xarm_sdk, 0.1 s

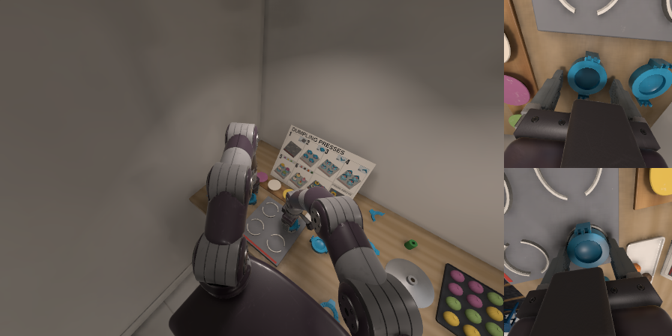R 416 174 52, 11 0 -99, 99 0 11, 67. L 409 415 36, 0 0 -100, -99 11 0, 81. Base. Camera 3 54 878, 50 42 -76, 65 -76 0
right.set_servo_cartesian([416.0, 174.4, 51.6, 173.8, 0.0, 89.9])
right.set_gripper_position(605)
left.set_servo_cartesian([408.8, 415.2, 35.8, 179.9, 0.0, -96.3])
left.set_gripper_position(732)
base.move(0.0, 0.0, 0.0)

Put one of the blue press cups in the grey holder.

right.set_servo_cartesian([414.7, 174.2, 48.2, 174.3, -0.1, 89.9])
right.set_gripper_position(506)
left.set_servo_cartesian([409.2, 414.8, 27.9, 180.0, 0.1, -96.4])
